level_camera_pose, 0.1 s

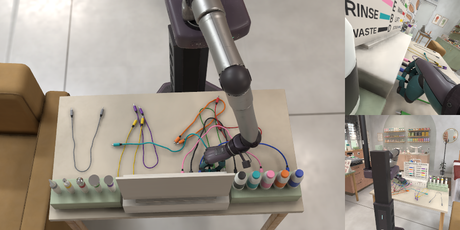R 120 1748 609, -22 93 -31, -97 -24 -2, 1, tips 19 35 107, 18 57 109, 7 45 62, -10 43 56, -22 42 51. Base. Camera 2581, -1 90 44, 100 1 0
R530937402478593469403476498001t500500500i500500500m500500500r500500500l500500500 B500500500

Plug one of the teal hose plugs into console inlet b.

R530937401478592469403476497000t503521487i505479484r500499500l501499500
